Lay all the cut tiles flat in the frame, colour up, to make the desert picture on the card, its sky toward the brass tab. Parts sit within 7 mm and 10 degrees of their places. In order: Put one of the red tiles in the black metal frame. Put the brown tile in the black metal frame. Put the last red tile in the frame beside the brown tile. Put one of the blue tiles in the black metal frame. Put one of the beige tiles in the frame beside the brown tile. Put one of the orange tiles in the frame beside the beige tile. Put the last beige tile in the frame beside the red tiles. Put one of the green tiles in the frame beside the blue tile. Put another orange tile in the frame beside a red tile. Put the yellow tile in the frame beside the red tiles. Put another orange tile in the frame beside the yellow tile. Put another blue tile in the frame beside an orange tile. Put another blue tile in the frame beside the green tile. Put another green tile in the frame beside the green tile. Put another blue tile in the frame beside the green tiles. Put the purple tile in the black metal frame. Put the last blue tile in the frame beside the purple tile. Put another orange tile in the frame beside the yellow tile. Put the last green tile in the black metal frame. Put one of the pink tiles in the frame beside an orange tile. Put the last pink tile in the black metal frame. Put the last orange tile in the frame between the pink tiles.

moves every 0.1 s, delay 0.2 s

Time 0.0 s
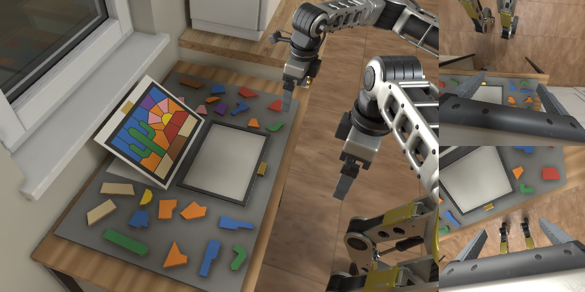C548 R551652432500600500549500587110e609611472 L562629352500600500452500413110e569573280

hold
B504500501
B513500505
B525500510
B538500514
B549501518
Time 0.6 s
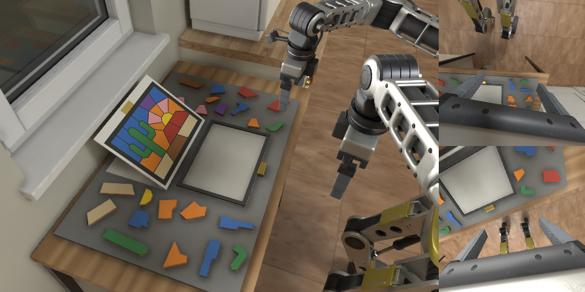C548 R547651432500600500548500588110e607611473 L559629352500600500452500412110e567573280

B556501521
B561501523
B564502524
B564502524
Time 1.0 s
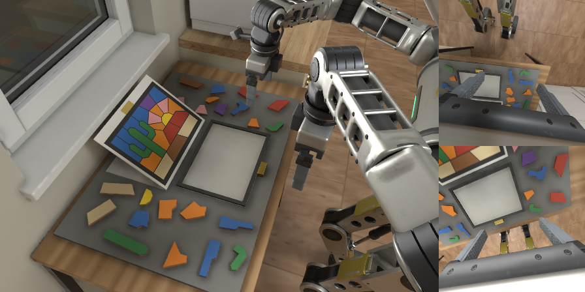C548 R524652437500600500543500590110e584611480 L541629358500600500457500410110e554573286

R499500499 B561501523
B555501520
B546501517
R501500500 B536501514
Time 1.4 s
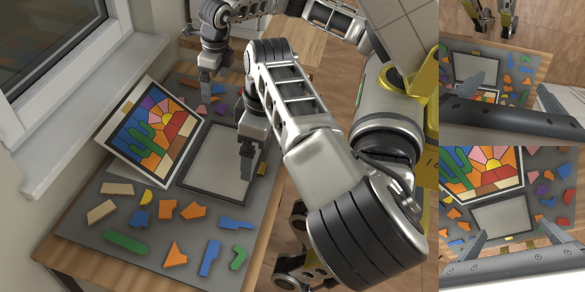C548 R495652440500600500536500593110e552611487 L517629362500600500464500407110e536573292

B525500510
B512500505
hold
hold
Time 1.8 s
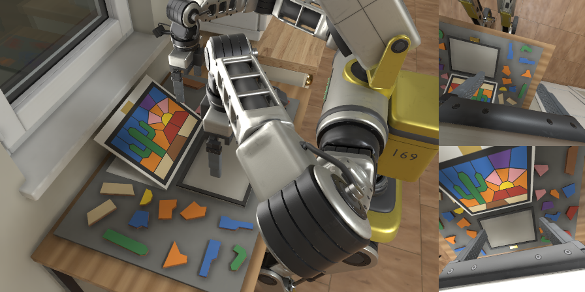C548 R480652441500600500533500594110e532611491 L504629364500600500467500405110e524573295

R507502503 B501500500
R513507509500501500496
R520511513500507500500
R526513515500514500496
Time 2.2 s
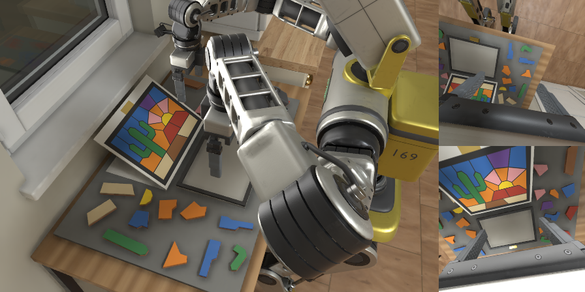C548 R482652442500600500533500594107e532611492 L505629364500600500467500405110e524573295

R528513515500517500500
R525513516500518499495
R524512515500519499500
R523510514500519500496
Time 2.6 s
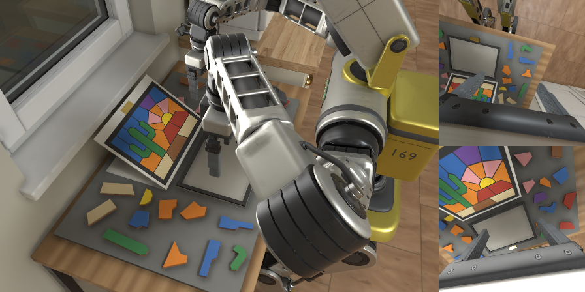C548 R492658449499600500551500586097e539614501 L505629364500600500467500405110e524573295

R522510513500519500500
R521511513500519500496
R521511512500519499500
R521509512500518499495
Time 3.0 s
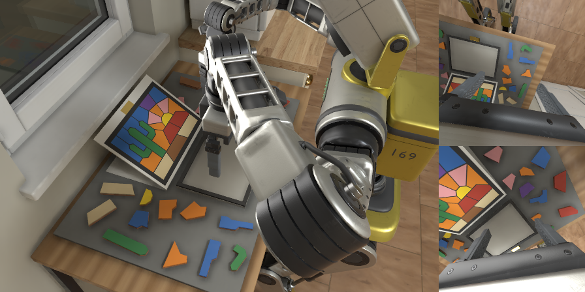C548 R502663455499600500573500568089e547617509 L504629364500600500467500405110e524573295

R520509512500518500500
R520510512500519500496
R520511512500519500500
R520511511500519500496
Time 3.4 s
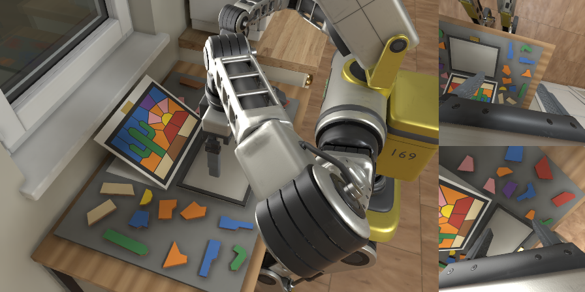C548 R510666460500600500588500548084e556619514 L504629364500600500467500405110e524573295

R519511510500519499500
R519511510500518500496
R519512511500518500500
R519512511500519500495
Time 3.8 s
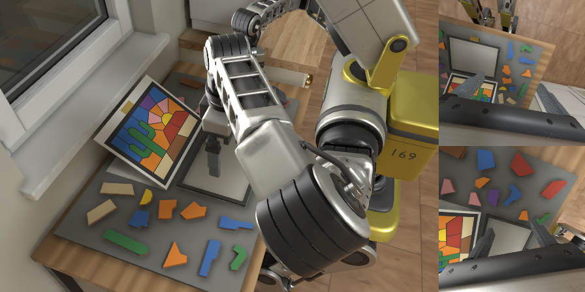C548 R519672465500600500598500518072e565621519 L504629364500600500467500405110e524573295

R519511511500519500500
R520511512500519500496
R520512512500519500500
R520513512500518500496
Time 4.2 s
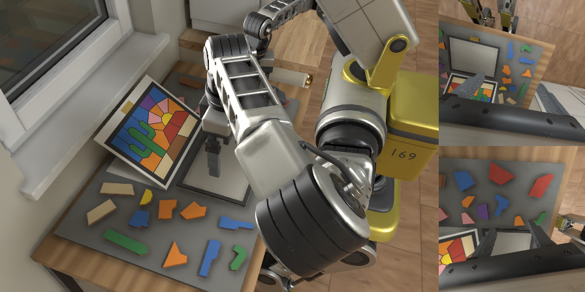C548 R527677470500600500599500490063e576623522 L504629364500600500467500405110e524573295

R520514512500518500500
R521516512500519499496
R521518512500519499500
R521519512500518500500
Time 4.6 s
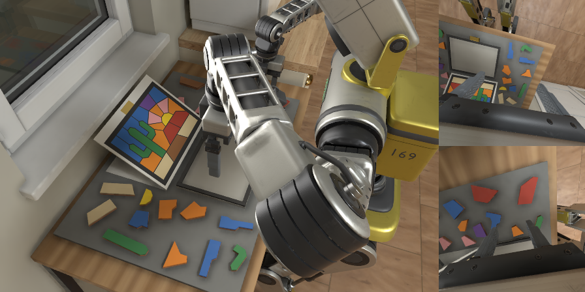C548 R535682475500600500594501466059e589624523 L504629364500600500467500405110e524573295

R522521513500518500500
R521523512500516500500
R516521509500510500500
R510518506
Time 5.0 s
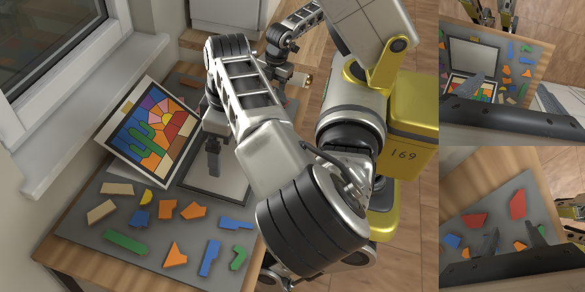C548 R545691481500600500579500439055e601624523 L505629364500600500467500405110e524573295

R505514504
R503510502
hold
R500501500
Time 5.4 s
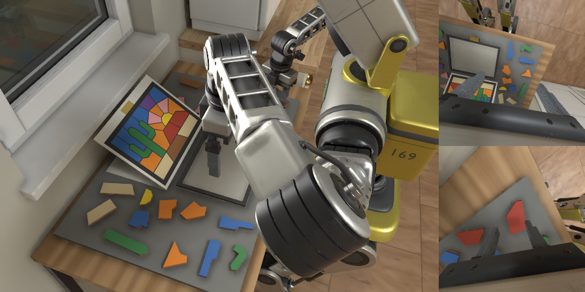C548 R549699483500600500575500434055e607623522 L504629364500600500467500405110e524573295

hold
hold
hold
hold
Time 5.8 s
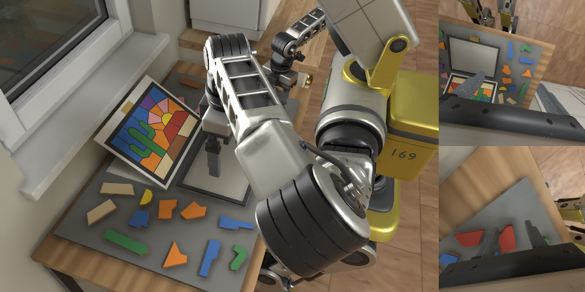C548 R549699483500600500575500434055e607623522 L504629364500600500467500405110e524573295

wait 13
R497500499500501500503
R493500498
R488501496500502500496
R484501494500503500500
R481501493500503500500e476504503
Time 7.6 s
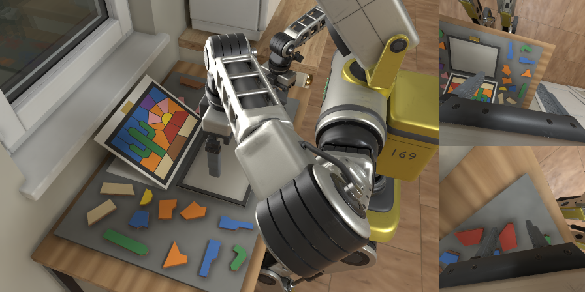C548 R547699483500600500575500433058e605624522 L504629364500600500467500405110e524573295

R482502493500503501500
R486502495
R491503497500501500500
R495504498
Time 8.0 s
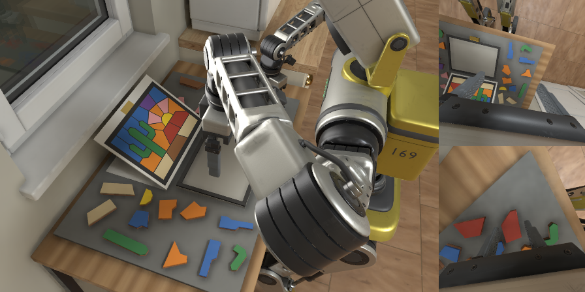C548 R541700480500600500572500430052e596626523 L504629364500600500467500405110e524572295

R499506499
R501507499
R501507500
R500506500
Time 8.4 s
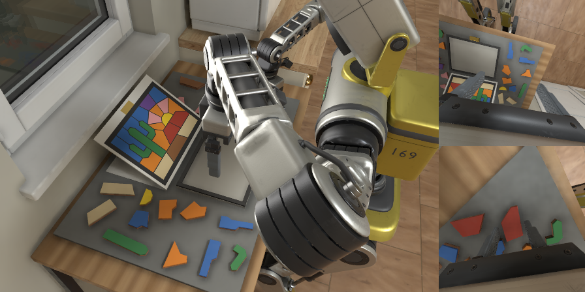C548 R538702479500600500571500430052e592628523 L504629364500600500467500405110e524572295

R500504500
R500502500
R500501500
hold
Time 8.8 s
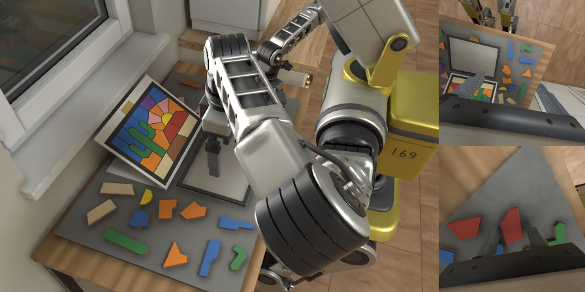C548 R538704479500600500571500430052e592629523 L504629364500600500467500405110e524572295

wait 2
R500500500500500500497
hold
R500500500500500500497
hold
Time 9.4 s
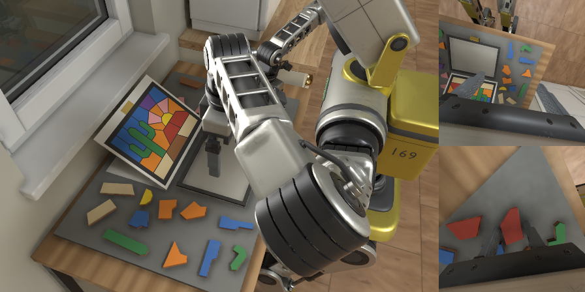C548 R538704479500600500571500430049e592629523 L504629364500600500467500405110e524572295

R500500500500500500497
hold
R500500500500500500497
hold
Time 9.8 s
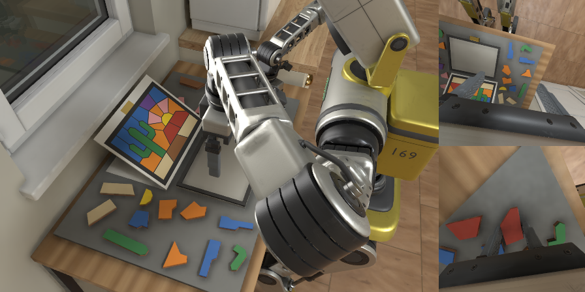C548 R538704479500600500571500430043e592629523 L504629364500600500467500405110e524572295

R500500500500500500497
hold
hold
R500500500500500500497
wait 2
R500492500
R499484497500501500500
R492483488500505500500
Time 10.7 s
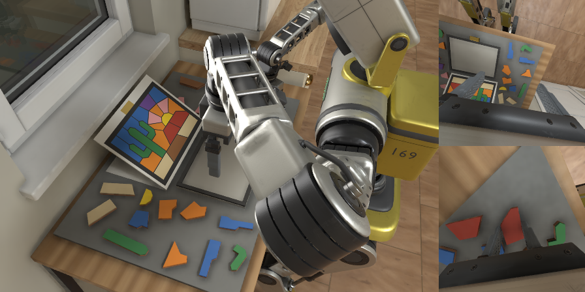C548 R538704479500600500571500430040e592629523 L504629364500600500467500405110e524572295

R486487479500509500500
R484491477500514500500
R486494478500518500500e471504497
R488496481500519500500
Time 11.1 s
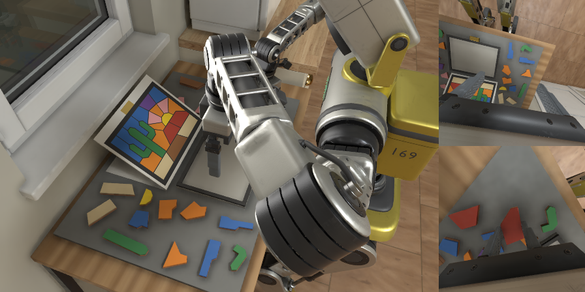C548 R534698473500600500564500423040e587629522 L504629364500600500467500405110e524572295

R488497482500519500500
R489498482500519500500
R489498483500519500500
R489498484500520500500
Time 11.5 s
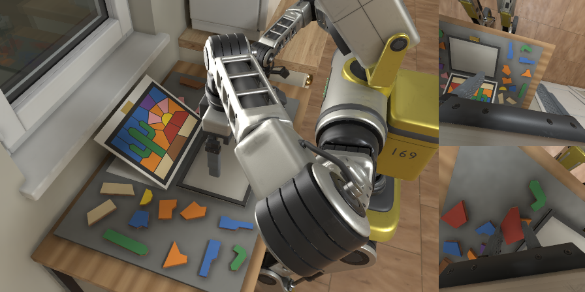C548 R529696464500600500540500408040e575631520 L504629364500600500467500405110e524572295

R490498484500520500500
R491498484500519501500
R491498484500519501500
R490499484499519500500e481503492
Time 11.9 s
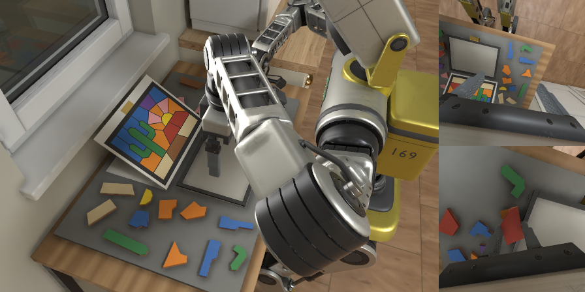C548 R525695457500600500512500401040e566634517 L504629364500600500467500405110e524572295

R490500485499519500500
R490500486500519500500
R491500486500519500500
R491500485500519500500
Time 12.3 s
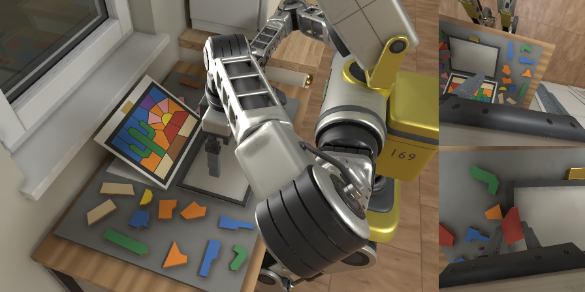C548 R521695451500600500483500401040e558636514 L504629364500600500467500405110e524573295

R491499484500519500500
R490498484500520500500
R490499484500520500500
R491500485500519500500
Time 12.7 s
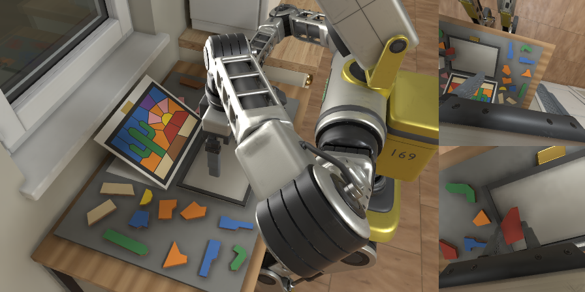C548 R517695445500600500459500409040e551639509 L504629364500600500467500405110e524573295

R491500485500519500500
R490500485500519500500
R490499485500519501500
R491499485500519501500
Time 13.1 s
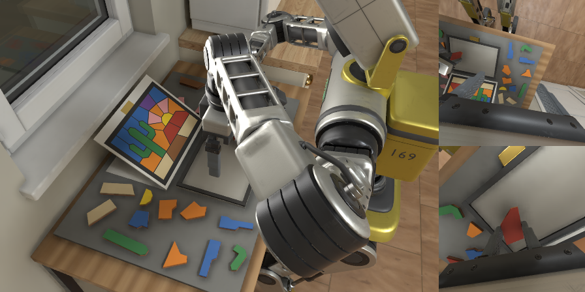C548 R513695437500600500432500427040e545642503 L504629364500600500467500405110e524573295

R491500485500519500500
R490501484499519500500
R490500485499519500500
R491500485500519500500
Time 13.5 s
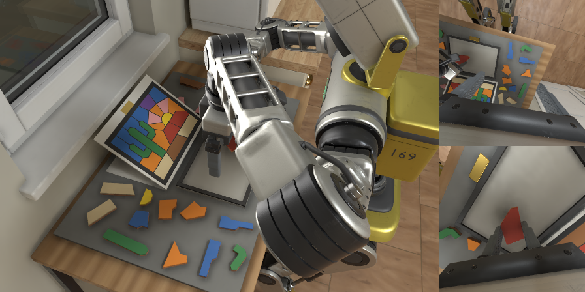C548 R509695431500600500414500449040e540644497 L504629364500600500467500405110e524573295

R491500485500519500500
R490501483500519500500
R489501483500520500500e489501483
R489501482500520500500
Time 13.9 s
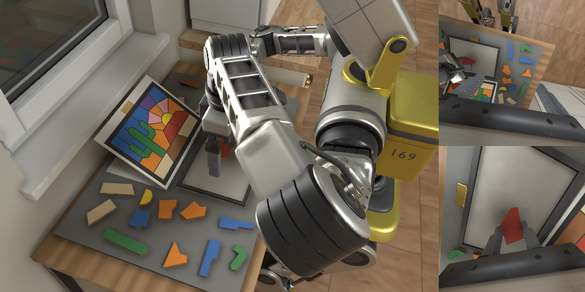C548 R505695424500600500403500476040e536646490 L504629364500600500467500405110e524573295

R489501482500519501500
R489502481500519501500
R488502481500519500500
R487502479499519500500e493509476
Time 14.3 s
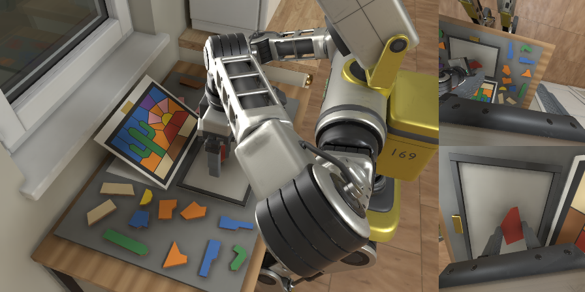C548 R500696416499600500400499505040e531647482 L504629364500600500467500405110e524573295

R486502478499517501500e501527468
R488503480500511500500e502527468
R490505483500505500500
R492505487
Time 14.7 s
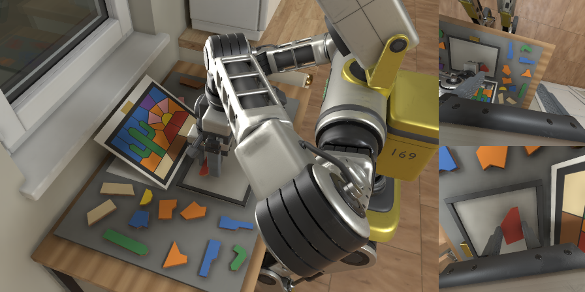C548 R495697407500600499405500531040e529653471 L504629364500600500467500405110e524573295

R495505492
hold
R500500499500500500500
R500500500
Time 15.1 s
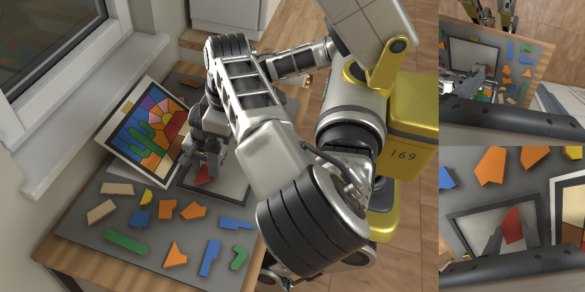C548 R492699402499600500406500533040e528656464 L504629364500600500467500405110e524573295

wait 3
R500501499
R500503499
R500504499
R500504500
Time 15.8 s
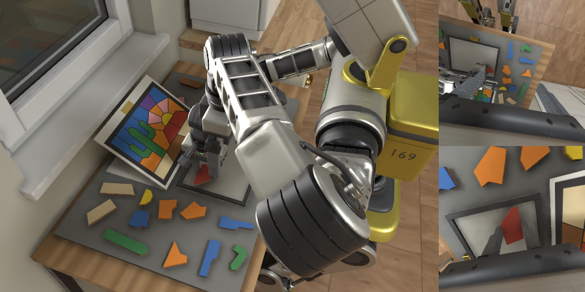C548 R492699402499600500406500533040e528656463 L504629364500600500467500405110e524573295

R500504500
R500505501
R500504501
hold
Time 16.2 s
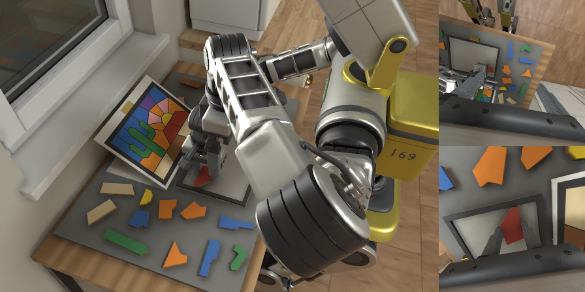C548 R492701402499600500406500533040e529657463 L504629364500600500467500405110e524573295

R500501500501500499500
hold
hold
hold
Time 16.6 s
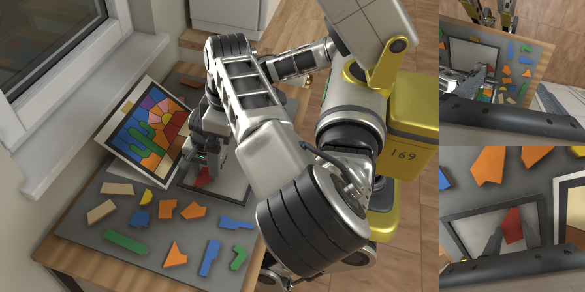C548 R492702402500600500406500533040e529657463 L504629364500600500467500405110e524573295

hold
R499500500
hold
hold
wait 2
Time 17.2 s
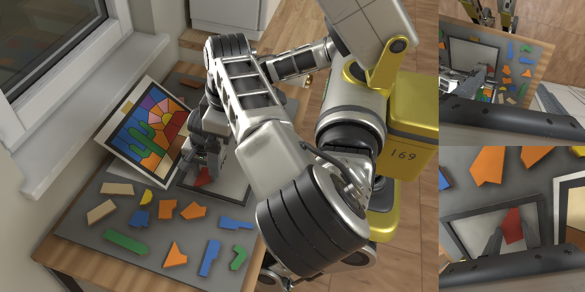C548 R491702402500600500406500533040e529657463 L504629364500600500467500405110e524573295

hold
hold
R500500500499500501506
hold
R500501500500500500500
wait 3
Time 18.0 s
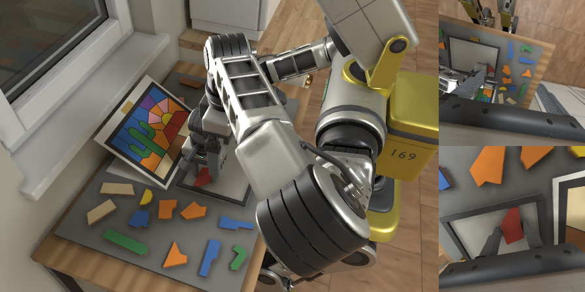C548 R491702402500600500406500533046e529658463 L504629364500600500467500405110e524573295

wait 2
R501499499
R503499499
R503500499
R502500500
R502500500
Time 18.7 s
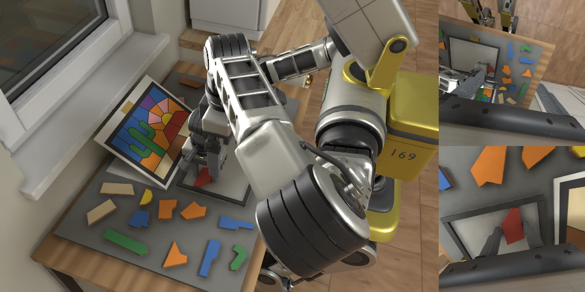C548 R492702402500600500406500533046e529658463 L504629364500600500467500405110e524573295

hold
hold
hold
hold
